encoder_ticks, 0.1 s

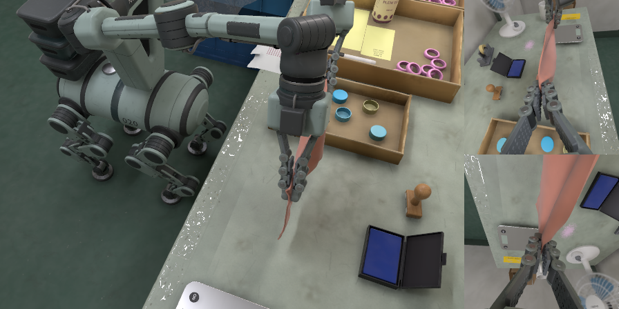R joints 113 8 71 21 80 96 -124, 697 -526 951, 15 -40 -91, 99 0 16, 3. L joints 109 -17 -75 21 -63 64 -35, 696 -292 964, 22 -78 -59, -96 -28 0, 2. Torso joints 124. Camera 724 -878 1500, -21 56 -80, 94 35 0
3334,2143,2861,2286,2960,3141,636,3,3284,1850,1198,2291,1335,2781,1653,2,124

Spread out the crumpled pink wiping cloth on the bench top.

3318,2148,2777,2289,3046,3157,632,5,3285,1851,1198,2293,1335,2781,1655,0,124
